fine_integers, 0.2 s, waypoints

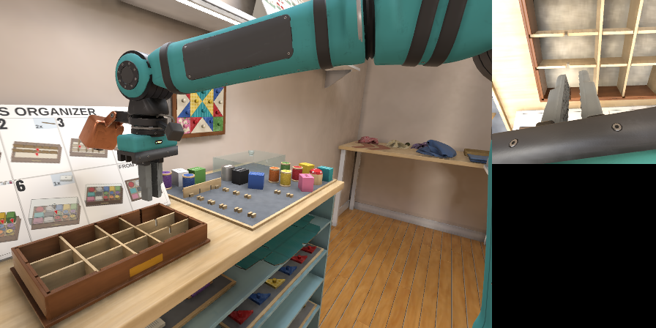R 685 -74 953, 0 0 -100, 18 98 0, 14. Camera 365 355 1136, 27 -94 -22, -96 -28 4
68515,-7407,95263,-2807,-31258,-66,1407

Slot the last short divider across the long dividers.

68996,-12252,95333,753,-31436,0,1408
